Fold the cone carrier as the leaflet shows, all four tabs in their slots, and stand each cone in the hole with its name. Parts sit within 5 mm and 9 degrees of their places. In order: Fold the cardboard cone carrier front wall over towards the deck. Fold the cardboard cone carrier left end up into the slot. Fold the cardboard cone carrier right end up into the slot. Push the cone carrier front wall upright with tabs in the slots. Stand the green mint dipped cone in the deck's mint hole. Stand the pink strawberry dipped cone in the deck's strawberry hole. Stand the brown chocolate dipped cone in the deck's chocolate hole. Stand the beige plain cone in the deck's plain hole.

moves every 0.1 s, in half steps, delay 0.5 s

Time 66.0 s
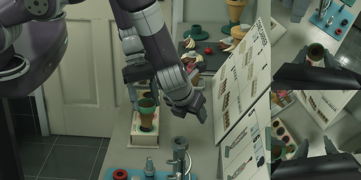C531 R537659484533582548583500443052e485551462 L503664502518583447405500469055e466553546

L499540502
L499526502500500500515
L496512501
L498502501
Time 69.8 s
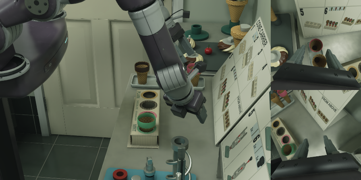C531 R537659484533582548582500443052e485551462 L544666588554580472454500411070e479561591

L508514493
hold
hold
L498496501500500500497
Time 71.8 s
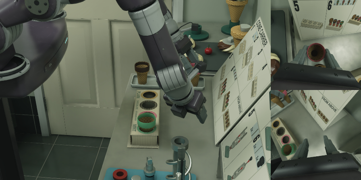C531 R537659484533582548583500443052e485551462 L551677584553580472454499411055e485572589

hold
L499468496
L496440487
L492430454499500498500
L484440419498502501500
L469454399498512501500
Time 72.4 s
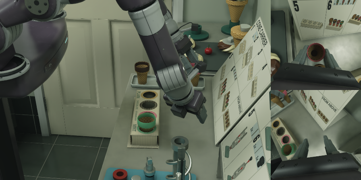C531 R537659484533582548583500443052e485551462 L551677584553580473454500411055e485572589

L452470396500522500500
L434488399500532500500
L423498404498538501500
L417502406498542501500
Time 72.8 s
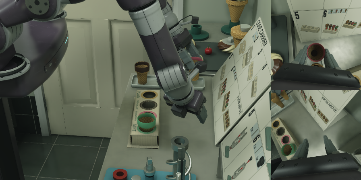C531 R538659484533582548583500444052e485551462 L551668580553580473454500411055e483564586

L415502407498542501500
L415504405498542501500
L415504407500542500500
L415502407500542500500
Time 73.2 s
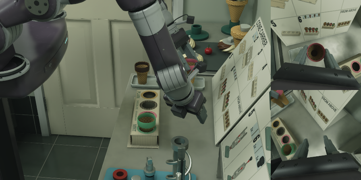C531 R537659484533582548583500444052e485551462 L544662563551580468446501416055e477556575

L416502408498542501500
L426502420498538501500
L439502435498530501500
L461500462498518501500
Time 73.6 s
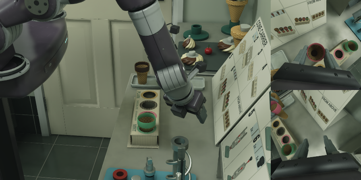C531 R537659484533582548583500444052e485551462 L525663541538580453422500437055e473554568

hold
hold
hold
hold
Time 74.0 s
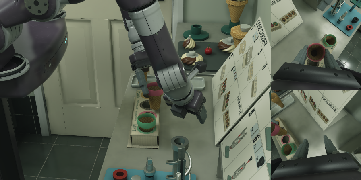C531 R537659484533582548583500444052e485551462 L509664523523580445408501461055e469553560

L498518499
L498540499500502500500
L498552501
L499552502
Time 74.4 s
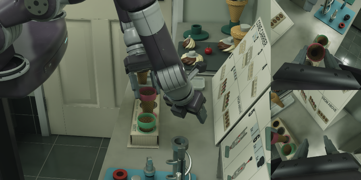C531 R537659484533582548583500443052e485551462 L505664518519580443405500469055e468553558

L498540501
L496526501500498500515
L496512501
hold
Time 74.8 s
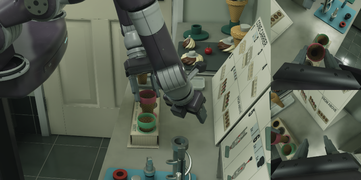C531 R537659484533582548582500443052e485551462 L505668518518580443405500469055e469557557

hold
hold
hold
L494476514
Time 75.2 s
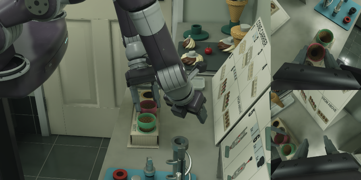C531 R538659484533582548582500443052e485551462 L505677518518580443405499470067e472565557

L488452531
L484440551500496500500
L485444567502490499500
L487464588502480501500
L487486602503470503500
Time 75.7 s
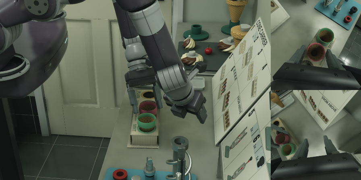C531 R537659484533582548583500443052e485551462 L505677518518580443405500469070e472565557

L487500608503466503500
Re499500498 L487502610503464503500e491490559
L488502612503464503500e491492559
L488502612505462503500e481494556
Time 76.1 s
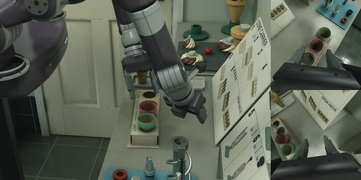C531 R537659484533582548583500444052e485551462 L502667528521580444406500466070e467555563

L486502611505462503500e474496554
L484502612505462503500e474496554
L486502613505464503500
L487502610505464503500
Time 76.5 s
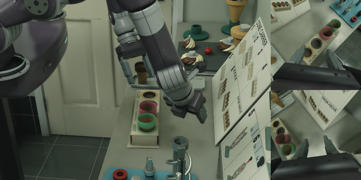C531 R537659484533582548583500444052e485551462 L500665546530581449414499448070e463551575

L487502596503468503500
L488500579503474503500
L493500546502484501500
hold
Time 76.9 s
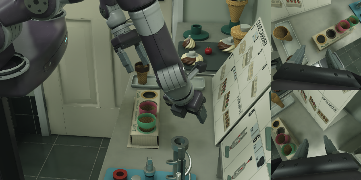C531 R537659484533582548583500444052e485551462 L498665572542582462433499426070e459550587

L499498502
hold
L499500498
L506516494
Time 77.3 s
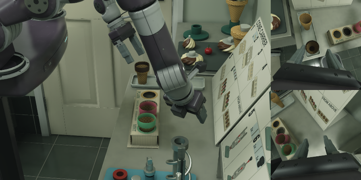C531 R537659484533582548583500444052e485551462 L496666591548584473451499413070e455550596

L516532491
L521538487
L521536487
L517532488
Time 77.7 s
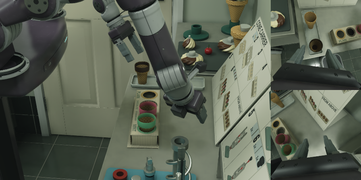C531 R537659484533582548583500443052e485551462 L496666593548584475454500411070e454550597

L514526492
L506514494
hold
L498498499
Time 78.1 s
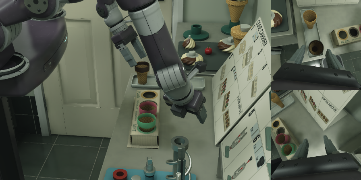C531 R537659484533582548582500443052e485551462 L499671592548584474454500411070e457555596

L498498499502500499497
hold
L500498500500500500497
hold
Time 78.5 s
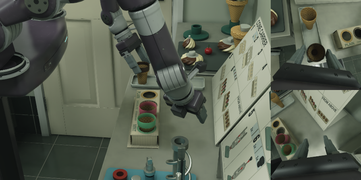C531 R537659484533582548582500443052e485551462 L502677590548584475454500411070e461561596

L498498501500500500497
L498498499
L498498499500500500497
hold
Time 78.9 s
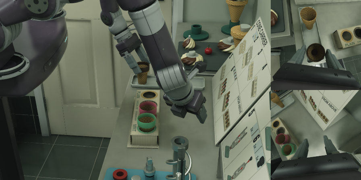C531 R537659484533582548582500443052e485551462 L502677590548584475454501411067e460561595

L498498499500500500497
hold
L498498499500500500497
hold
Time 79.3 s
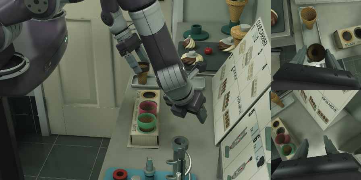C531 R537659484533582548583500443052e485551462 L502677590548584475454500411061e460561595

hold
hold
L499472498
L498446492
L496432466
